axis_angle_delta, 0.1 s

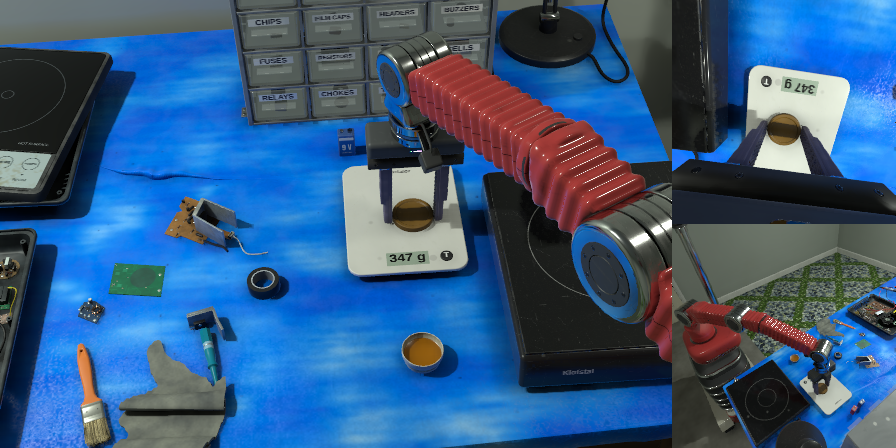R 743 360 32, 6 0 -100, 0 100 0, 62. Camera -200 457 1036, 68 1 -73, -4 -100 -5

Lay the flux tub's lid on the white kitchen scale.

position: 0.0 0.1 -0.2; gripper: 8.3
